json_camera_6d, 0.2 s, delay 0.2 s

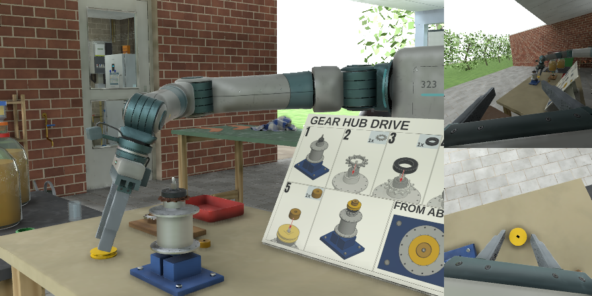R -232 179 1012, -31 95 2, -28 -11 95, 70. L 550 -42 534, -97 9 21, 20 -16 97, 128. Base. Camera 333, -1 -99 -12
{"right": {"position": [-0.232, 0.179, 1.012], "rotation": [-0.906, -0.294, -0.304, -0.285, -0.109, 0.952], "gripper": 0.070}, "left": {"position": [0.550, -0.042, 0.534], "rotation": [-0.121, -0.983, -0.137, 0.199, -0.159, 0.967], "gripper": 0.128}, "base": [0.000, 0.000, 0.000]}

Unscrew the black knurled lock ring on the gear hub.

{"right": {"position": [-0.232, 0.080, 1.000], "rotation": [-0.971, -0.235, -0.043, -0.032, -0.050, 0.998], "gripper": 0.070}, "left": {"position": [0.550, -0.042, 0.534], "rotation": [-0.120, -0.983, -0.136, 0.199, -0.158, 0.967], "gripper": 0.128}, "base": [0.000, 0.000, 0.000]}
